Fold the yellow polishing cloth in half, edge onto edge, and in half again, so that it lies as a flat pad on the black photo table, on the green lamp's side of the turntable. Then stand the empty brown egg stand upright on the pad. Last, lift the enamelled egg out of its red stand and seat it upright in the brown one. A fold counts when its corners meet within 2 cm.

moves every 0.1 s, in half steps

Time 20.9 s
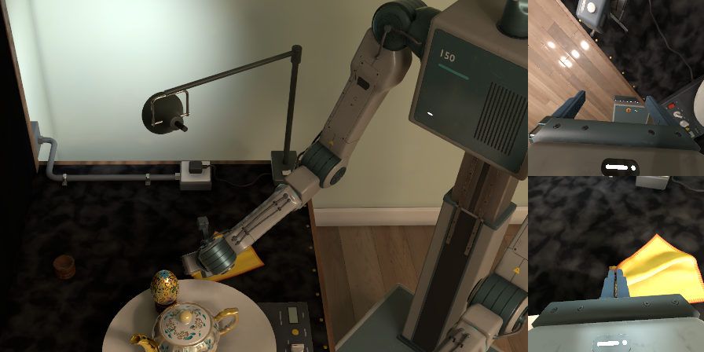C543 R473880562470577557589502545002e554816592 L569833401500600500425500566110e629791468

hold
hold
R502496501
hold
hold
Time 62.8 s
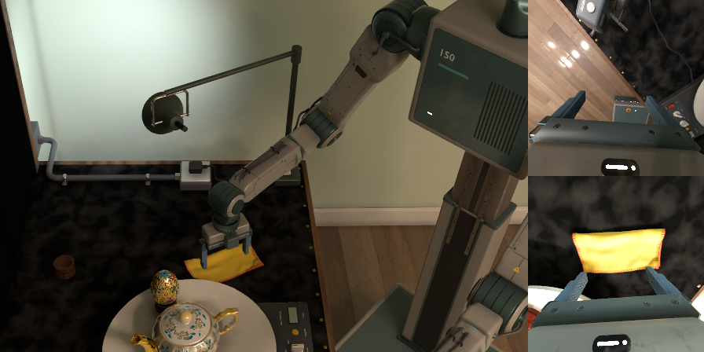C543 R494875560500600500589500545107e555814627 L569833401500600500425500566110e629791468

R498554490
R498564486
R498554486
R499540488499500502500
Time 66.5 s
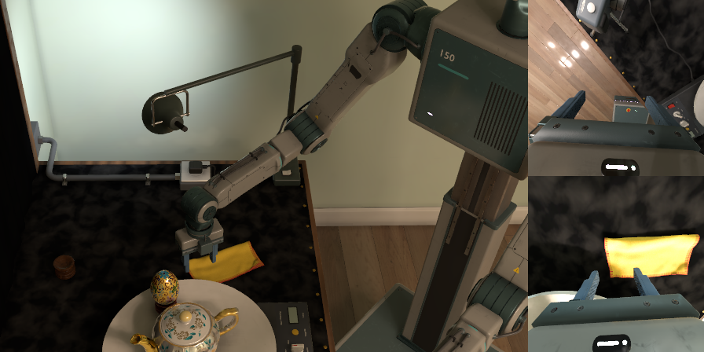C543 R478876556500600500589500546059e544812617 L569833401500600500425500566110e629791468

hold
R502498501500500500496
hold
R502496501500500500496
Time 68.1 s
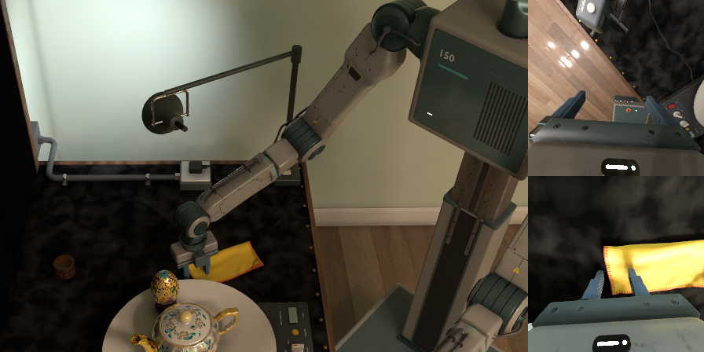C543 R476889557505600502589495545044e542812611 L569833401500600500425500566110e629791468

R505500503500500500500
R507500503
R511500505502500496500
R512500508502500496497
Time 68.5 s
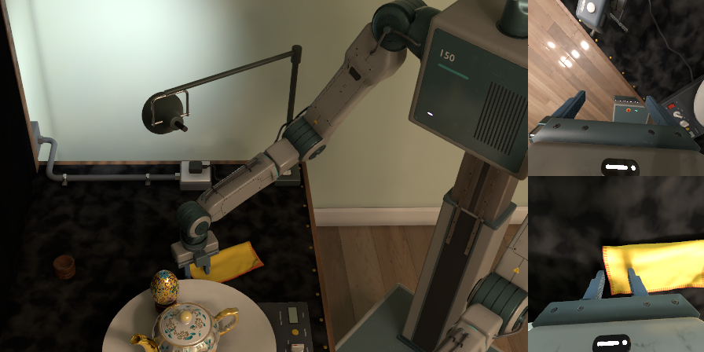C543 R476889557505600502589495545038e543812611 L569833401500600500425500566110e629791468

R514500509503500495500
R514500509503500495497
R516500508503500493500
R516500508504500491497
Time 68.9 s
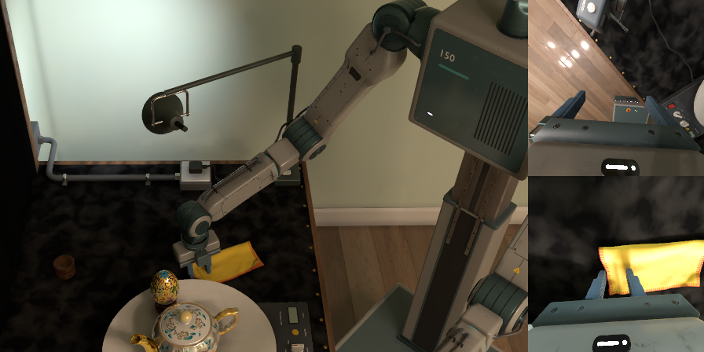C543 R478889558507600504589492545033e543812611 L569833401500600500425500566110e629791468

R516500508504500491500
R515500507506500492497
R515502507505500494500
R515502507503502495497
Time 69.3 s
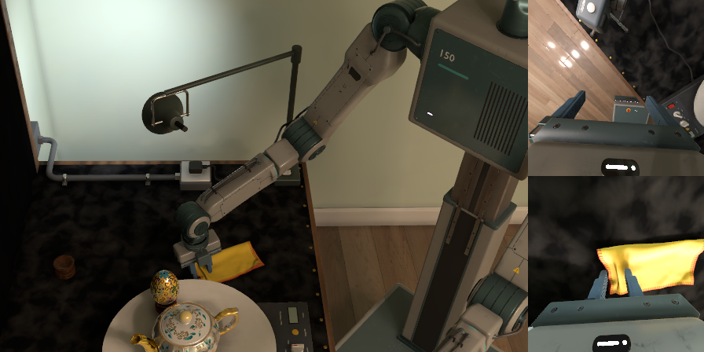C543 R479888559511599506589488545029e543812611 L569833401500600500425500566110e629791468

R515502507
R512502508502500496497
hold
R506502505501500498497
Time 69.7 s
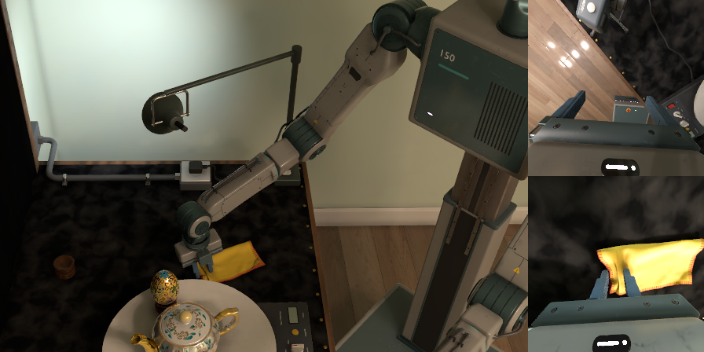C543 R480888559512599506589487544023e543812611 L569833401500600500425500566110e629791468

R505502503501500498500
R505502503501500498497
hold
R504502502501500498497
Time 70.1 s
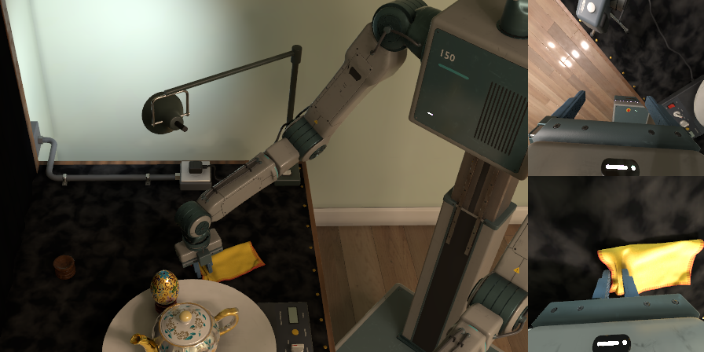C543 R480889559512599506589487544018e543812611 L569833401500600500425500566110e629791468

hold
R504502502500500500497
hold
R504502502500500500497
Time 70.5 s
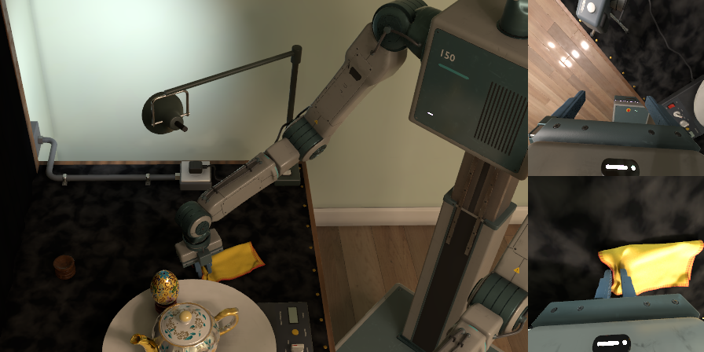C543 R480889559512599506589487544013e543812611 L569833401500600500425500566110e629791468

hold
R502500501501500498497
hold
R502500501500500500497
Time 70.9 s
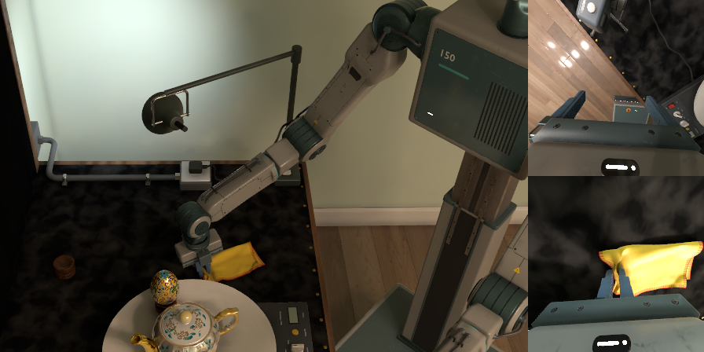C543 R480889559512599506589486544007e543812611 L569833401500600500425500566110e629791468

R504500502500500500500
R504502502500500500497
hold
R503500499
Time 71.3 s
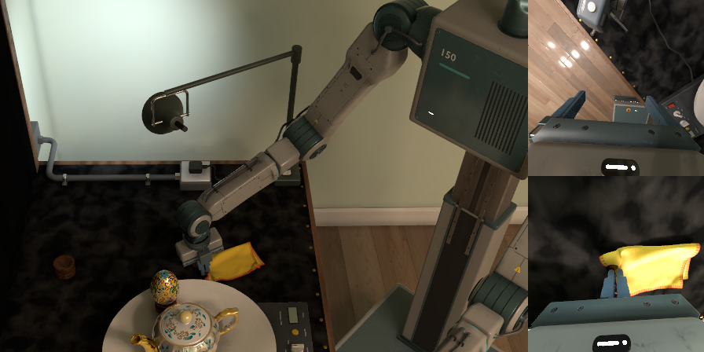C543 R481888560512599507589486544003e543812611 L569833401500600500425500566110e629791468

R501496498500500500517
hold
hold
hold
